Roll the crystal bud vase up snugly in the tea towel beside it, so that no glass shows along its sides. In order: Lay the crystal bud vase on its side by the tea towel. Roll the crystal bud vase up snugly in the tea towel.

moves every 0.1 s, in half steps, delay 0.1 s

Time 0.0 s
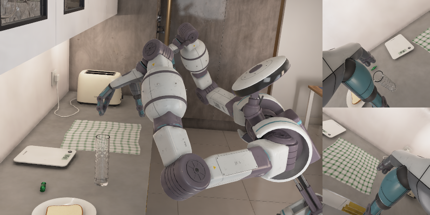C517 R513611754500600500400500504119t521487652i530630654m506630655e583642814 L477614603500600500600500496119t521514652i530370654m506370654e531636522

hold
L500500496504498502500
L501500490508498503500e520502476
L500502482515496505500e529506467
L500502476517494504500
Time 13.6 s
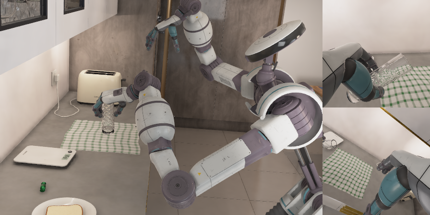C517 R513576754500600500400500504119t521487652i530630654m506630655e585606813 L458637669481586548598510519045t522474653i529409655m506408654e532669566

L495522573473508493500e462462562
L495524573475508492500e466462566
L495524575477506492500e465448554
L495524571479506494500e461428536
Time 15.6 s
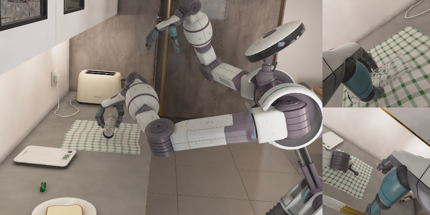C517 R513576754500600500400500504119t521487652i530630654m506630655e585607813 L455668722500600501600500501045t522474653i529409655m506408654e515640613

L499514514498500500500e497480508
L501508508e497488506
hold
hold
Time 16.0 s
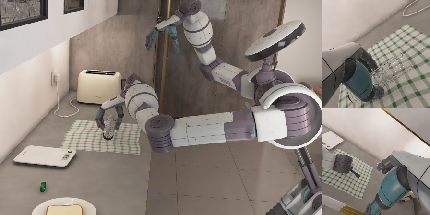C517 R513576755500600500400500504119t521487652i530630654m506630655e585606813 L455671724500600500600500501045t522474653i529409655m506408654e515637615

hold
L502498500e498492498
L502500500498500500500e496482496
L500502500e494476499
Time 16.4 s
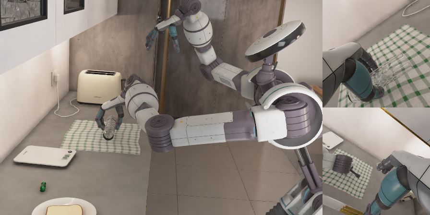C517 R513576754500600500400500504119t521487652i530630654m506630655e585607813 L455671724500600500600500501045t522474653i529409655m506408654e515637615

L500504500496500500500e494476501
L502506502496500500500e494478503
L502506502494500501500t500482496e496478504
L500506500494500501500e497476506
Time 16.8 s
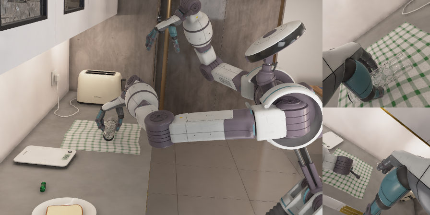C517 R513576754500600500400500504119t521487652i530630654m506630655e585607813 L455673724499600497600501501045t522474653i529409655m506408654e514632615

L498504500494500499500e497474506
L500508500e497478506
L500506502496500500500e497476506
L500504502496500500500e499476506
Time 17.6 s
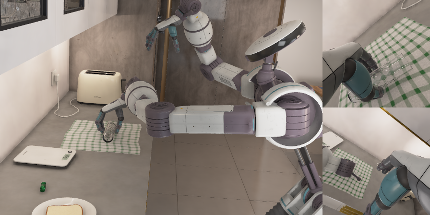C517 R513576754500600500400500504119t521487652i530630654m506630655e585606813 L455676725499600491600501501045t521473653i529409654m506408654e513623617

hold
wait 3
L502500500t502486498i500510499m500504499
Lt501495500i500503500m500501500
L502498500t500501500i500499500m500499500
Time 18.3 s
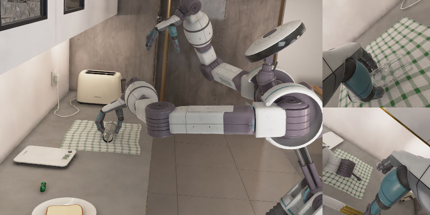C517 R513576754500600500400500504119t521487652i530630654m506630655e585607813 L455676725500600491600501501045t521473653i529409655m506408654e513624618

hold
Lt500499500i500501500m500501500
Lt500499500i500501500m500501500
Lt500501500i500499500m500498500
Lt500502499i500498499
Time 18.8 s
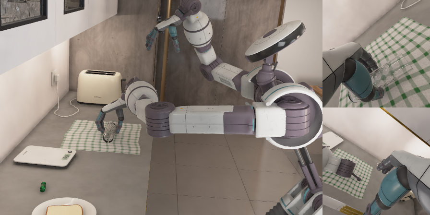C517 R513576754500600500400500504119t521487652i530630654m506630655e585607813 L455676725500600491600501501048t521476654i529407655m506407655e513624618

Lm500497499
Lt500501500i500499500m500500499
Lt500502500i500498500m500499500
Lt500503500
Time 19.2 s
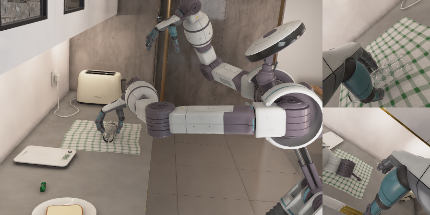C517 R513576754500600500400500504119t521487652i530630654m506630655e585607813 L455676725500600491600501501053t520478653i529405654m506405654e513624618

hold
Lt501505500i500496500m500496500
hold
hold
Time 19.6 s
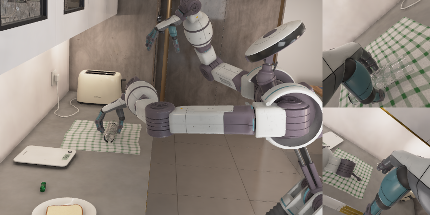C517 R513576754500600500400500504119t521487652i530630654m506630655e585607813 L455676725500600491600501501060t521482653i530402654m506402654e513624618

hold
Lt500503500i500496500m500497500
hold
hold
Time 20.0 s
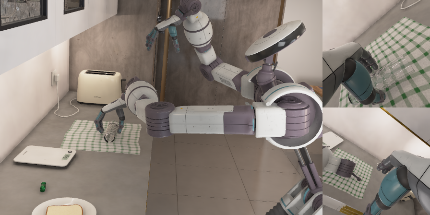C517 R513576754500600500400500504119t521487652i530630654m506630655e585607813 L455676725500600491600501501066t521485653i530398654m506399654e513624618

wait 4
Lt500503500i500498500m500497500
L502498500t500501500i500500501m500499500
L502496500t500504500i500497500m500496500
L500494500t500501500i500499500m500499500
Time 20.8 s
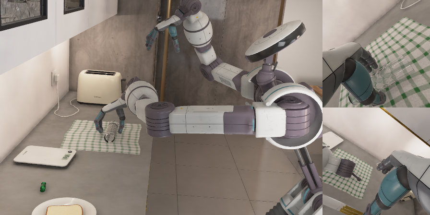C517 R513576754500600500400500504119t521487652i530630654m506630655e585607813 L455675725500600491600501501072t521488653i530396655m505396654e513624618

L500494498t500504500i500496500m500496500
L500494498t500501500i500499500m500499500
L500494500t500504500i500496500m500496500
L500496500t500506500i500495500m500495500
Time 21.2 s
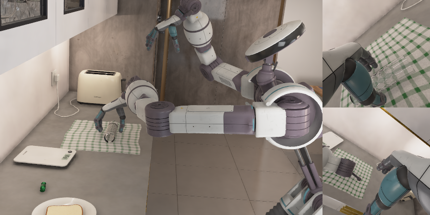C517 R513576754500600500400500504119t521487652i530630654m506630655e585607813 L455674724500600491600501501078t521491653i530393655m505393654e513623617

L500498500
hold
hold
hold
R498506502e511498505 L500492500
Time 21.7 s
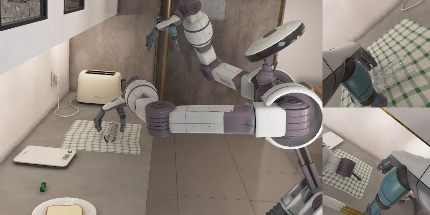C517 R513576754500600500400500504119t521487652i530630654m506630655e585607813 L455674724500600491600501501088t521496653i530388655m505388654e513623617

R497512506500502500500t500501501i500499501m500498500e523494510 L500484500500502500500
R497516510t500502501m500499500e531494513 L502478500e498478496
R497520512500504500500t500510503i500493502m500495500e536496514 L502478500500504500500e495470494
R495526515500504500500t500503501i500498501m500497500e542494516 L502478498500504500500e495476492
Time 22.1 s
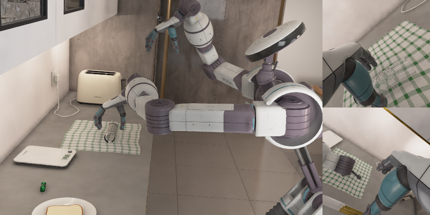C517 R512578756500600500400500505119t521488652i530627654m506629654e589606814 L455671724499600491600501500088t521496653i530388655m505388654e512620617

R494528517500504502500t500503500i500498500m500495500e548492517 L500478498500506500500e497484490
R492532519500506502500t500501500i500501499m500496500e546498515 L500476498500506500500e497488490
R492536519498508502500t500503500i500501499m500495500 L502478498500508498500e497488488
R490542521498508500500t500503500i500504498m500496500 L504478496502508498500
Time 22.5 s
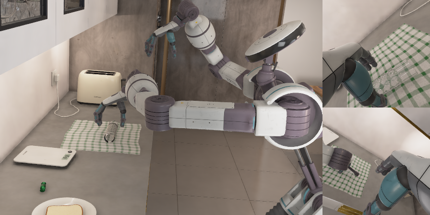C517 R511584759500600501400500509107t521494654i530619657m506623654e597605817 L456666724499600491600501496088t521496653i530388655m505388654e512616615

R488544523500508500500t500503500i500503498m500495500 L502478496502510500500
R488548523500510500500t500503499i500510497m500496500 L503482494500512500500
R488548523500512502500t500503499m500495500 L505488491500512500500t500498500i500502500m500502500
R488550523500512500500t500504500m500496500 L507490489502514498500t501496500m500501500
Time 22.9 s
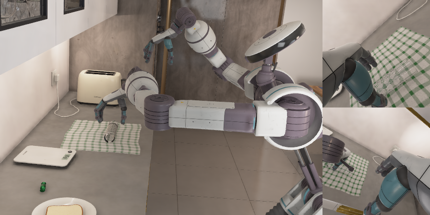C517 R509594764500600500401500516100t522498653i529620656m506617654e604607819 L456662723499600491599500488088t521496653i530388655m505388654e511615612

R488552521500514500500t500505501i500502499m500498500 L511490485502518498500t501491500i500504500m500503500
R488554517500516500500t500514501i500494501m500496500 L516490478502522498500t500497500i500502500
R488556517502516502500t500503500i500503499m500497500 L521490474502526500500t500496500i500503500
R485558514502516502500t500501499i501504498m500495500 L525490469502528500500t500488500i500508500m500505500e500500436
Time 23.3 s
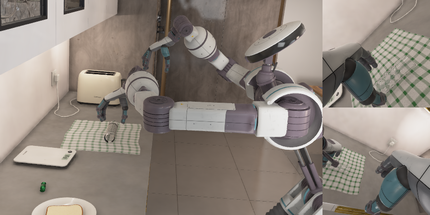C517 R506604768500600500403500526086t522508654i529616657m506613654e610608821 L459660719498600492597500475079t522490653i530392655m505391654e510615605

R485560512500518502500t500501499i501502497m500495500 L527490465502532498500t500497500i500503500m500503500e501498432
R483562510500520500500i500498498m500495500 L530492463502534498500t500499500i500504500m500505500
R481564510500520500500t500505500m500495500 L530496463502534498500t500498500i500503500m500501500
R480562504502522500500t500505500i500496499m500495500 L532496463504534496500t500488500i500508500m500503500
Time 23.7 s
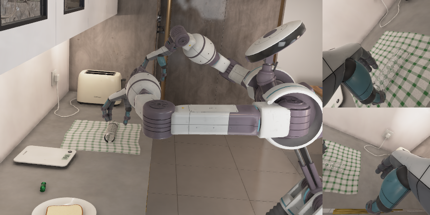C517 R503617771500600500408500539082t522509653i530616655m506607654e614610821 L465658712496600494588501453068t522485653i530397655m505396654e510615591

R482562502502522500500t500505500i500493499m500495500 L530494463504534496500t500499500i500502500
R484560500502524502500t500504500i500490500m500495500 L530496463502532496500t499500500i500503500m500505500
R484558502502524502500t500504500i500490500m500495500 L531498465502532498500t500501500i500503500m500505500e510504443
R484558502500526500500i500490500m500496500 L527500469502530498500t500498500i500504500m500505500
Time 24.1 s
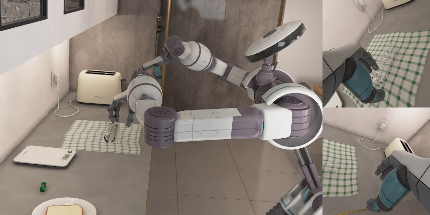C517 R499629771499600501415499553069t522515653i530607655m506601654e611613821 L471657705496600496575500434060t521481653i530402655m505399654e512617578

R484558500500528500500t500503500i500495500m500496500 L523500472502528498500m500505500
R484558500502530500500t500503500i500495500m500496500 L521504474502528496500t500496500i500503500m500501500
R484560500502530500500t500504500i500495500 L519508474502528496500t501490499i500507499m500502500
R484556498502530502500t500504500i500495500 L519512474502526498500t500501500i500501500m500501500
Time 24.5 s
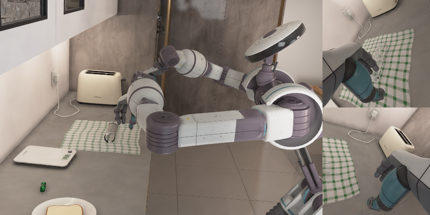C517 R496641772499600501428499569058t522518653i530598655m506595654e606617819 L476657699496600498560501420051t521477653i530407655m505404654e514619568

R485556495502530502500t500505500m500498500e465522487 L520514476502524498500t500503500i500498500m500502500
R485554493502530500500t499500500m499500500 L520516476502524498500
R485550493502530500500t500501500i500498500m500499500 L518520478502524498500i500498500
R487552491502530500500t500499500i501500500m500501500 L518522478502522498500
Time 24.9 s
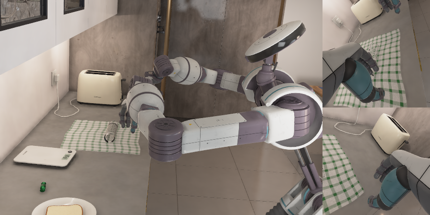C517 R493653771499600502444498583052t521522653i529594655m506594654e599622817 L480660694497600500544501410051t522478653i530406654m506406654e516622561

R487548491502530500500 L518522480502522498500e512512475
R487546491500528500500i500501500e460520480 L516522480502522498500
R487544491500528500500e462506484 L516524480502520498500
R489540491502526500500e464498486 L514526482502518498500
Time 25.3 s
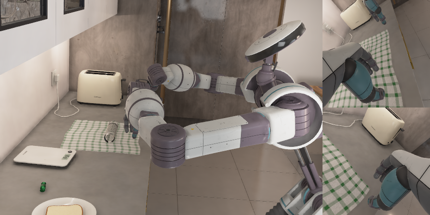C517 R490663769499600502463498593053t521522653i530594655m506595654e591628813 L484665690498600501530502405052t522478653i530406654m506406654e519625555

R489534493502524500500e466492485 L513524485500518498500
R491532493500522500500e471486489 L511522487500518498500
R491532495500522500500e473480491 L513522489500516498500
R493526493500518500500e473478491 L513522487502514498500
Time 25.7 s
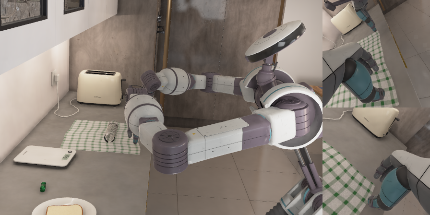C517 R488670768500600502480498598053t521521653i530594655m506595654e584627811 L487670687499600502517502402052t522478653i530406654m506406654e521629552

R493520493500516500500e475476490 L511520487502514500500
R495518492502512500500e481482492 L511522487500512500500
R496512496502510500500e485488493 L509516489500510500500
R500508498500506500500e492494497
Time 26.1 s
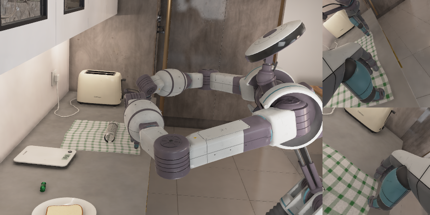C517 R487674766499600503490497599053t521521653i530594655m506595654e579622809 L489674685499600503508503400052t522478653i530406654m506406654e522632550

hold
hold
hold
R498504500 L500504500
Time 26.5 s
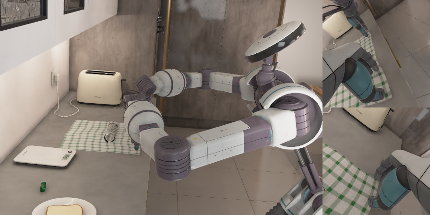C517 R487675766500600503492497600053t521521653i530594655m506595654e578622808 L489675684499600503507503400052t522478653i530406654m506406654e523633549

R498506498e498490500 L500506500
R498510498e498486500 L498510500
R500510500e498488500 L498510500
R500514500e500496500 L500514500
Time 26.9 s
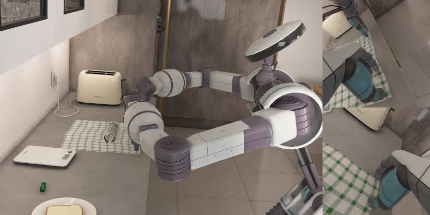C517 R487676766500600503492497600053t521521653i530594655m506595654e578620808 L489676684499600503507503400052t522478653i530406654m506406654e523633550

R498514502 L502514502
R496512500 L500512502
R498514500 L500516500
R498510500 L498512500
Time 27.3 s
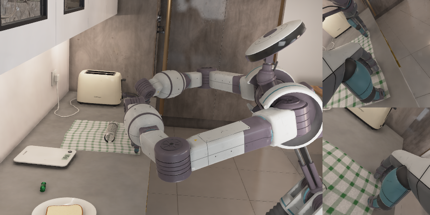C517 R486679766500600503492497600053t521521653i530594655m506595654e578620808 L489679684499600503507503400052t522478653i530406654m506406654e523634550

R498506500 L500508500
L500506500
hold
hold
R500506498 L498506502
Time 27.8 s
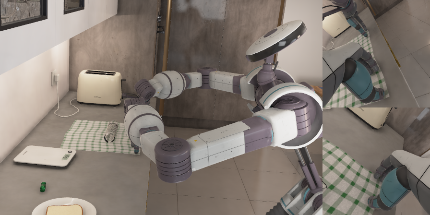C517 R486680766500600503492497600053t521522653i530594655m506595654e578620808 L489680684499600503507503400052t521478653i530406654m506406654e523635550

R502506496t501508499i500495499m500497499 L498508504t500495500i500503500m500502500
R501506494t501517497i500489498m500494498 L499508506t500499500i500501500m500501500
R500506496t502526495i500483497m500491498 L499508506t500495500i500504500m500504500
R498506496t502523495i500486498m500492499 L499508506i500505500m500505500
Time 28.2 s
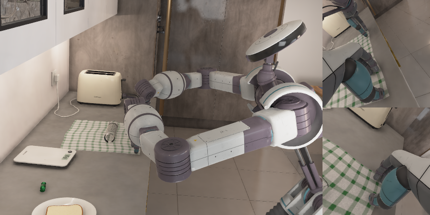C517 R487680765499600503492497600036t522532651i530586653m506590653e578620808 L489680685499600502507502400049t521477653i530408654m506407654e523635551

R500502498t501515497i500491499m500493500 L499508506
R500500496t500504500i500495500m500494500 L501508506t500496500i500505500m500505500
R499500494t498484505i500508503m500503502 L501508506i500505500m500505500
R499502494i500508503m500502502 L501508506t500496500i500505500m500505500
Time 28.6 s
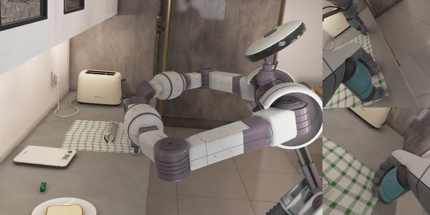C517 R487680764499600503492497600008t523549649i530574652m506581653e577621808 L489680686499600502507502400040t521474653i530414654m506414654e523635552

R500500496t499491503i500504501e496488498 L499508506t501495500i500504500m500505500
R502504496t500503500i500496499m500497500 L499508506i500503500
R499504494t501512498i500491498m500495499 L499508506t500494500i500504500m500504500
R499504494t502521493i500486496m500492497 L501508506i500504500m500503500
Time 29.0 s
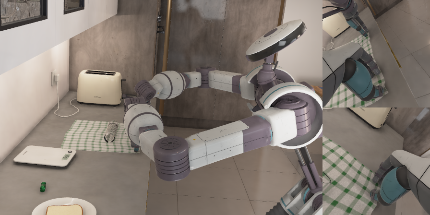C517 R487680763499600503492497600019t522541652i530578653m506582654e576619807 L489680687499600502507502400031t521471653i530419655m506419654e522635553

R499504494t502519493i500487496m500493497 L499508508t500494500i500504500m500504500
R499502494t501513495i500491497m500494498 L499508508i500503500m500504500
R499500494e494488499 L501508506t501494500i500504500m500504500
R498500496i499492498m500497500 L501508506i500504500m500504500
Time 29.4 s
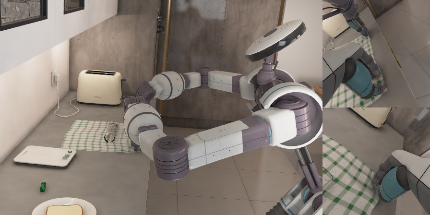C517 R487680762500600503492497600000t523556647i530569651m506574651e575620807 L489680689499600502507502400021t521466653i529424655m506424654e522635554

R497500494t501509497i499491497m500498500 L501506506t501494500i500504500m500504500
R499500494t501510497i499490497m500497500 L499506506i500503500
R500500496t499487505i500506502m500505503e496488498 L501506506t500496500m500502500
R500500498t499489505i501503502m500502503e496486498 Lt500496500
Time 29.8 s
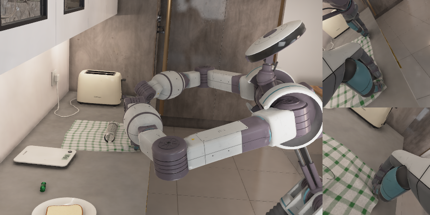C517 R487680761500600503492497600000t522556648i529570652m506571651e574618807 L489680690499600503507503400011t521460653i529428655m506428654e521635555

Ri501501502m500500502 Lt500496500
Rm500497501 Lt501494498i500505498m500502499
Rt501504499i500498499m500499499 Lt502486495i500511496m500506498
Rt502515495i499491496m500496498 L498506502t503478492i500516494m501509497
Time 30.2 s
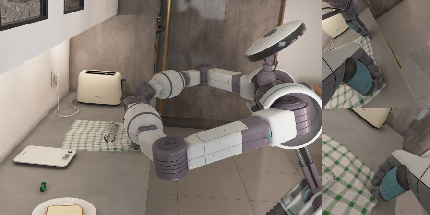C517 R487680760500600503492497600003t521548652i530571654m506572654e574616807 L489680690499600503507503400002t522454652i529432653m506430654e521635555

R500506498t503524491i499486494m500493497 L498504502t502479492i500514495m501507497
L500504502
Lt502480492i499515494m500504498
R500502500t503516493i500487495
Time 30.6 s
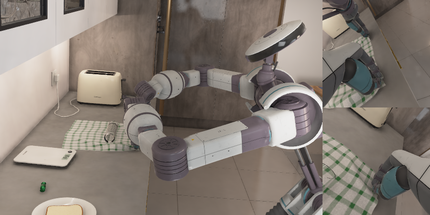C517 R487680760499600503492497600000t521557650i530569653m506566652e574616806 L489680690499600503507503400000t522451651i531434654m506436652e521636555

Rm500498499 Lt502479492
Li498515494
Li498516494
Rt503516493 Lm500504499
Lt503478491
Li500517493m500504499
R498496500 L498500500t503477491
R498490502 L498494500m501504498
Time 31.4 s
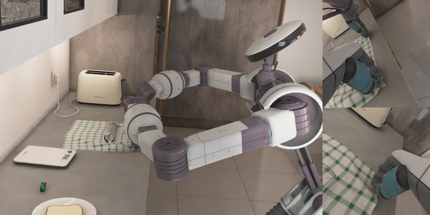C517 R487680760500600503492497600000t521557650i530569653m506566652e574617806 L489680690499600503507503400000t522451652i530434654m506438652e521636555

R496484502 L498486498
R496480502m501497499e498480500 L498480498i498517493
R494478501e496474498 L496478498
R494476501t503516493i499486495e496474498 L496478498
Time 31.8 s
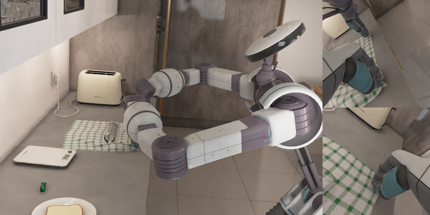C517 R486677761499600503492497600000t521557650i531569653m506566652e574615807 L488677690499600503507503400000t522451652i530434654m507438652e521635555

R492478503t500491504i499503502m499504503e496476498 L492478499t503476491m500505498
R492478503t500495503i499500501m499500502e494478497 L490478499i500518492
R490478501i499497501m500499502e494478497 L488476499t503476490
R490482501t500499501i500495500m500496501e494478497 L490480499t503476490i500519492m500506497
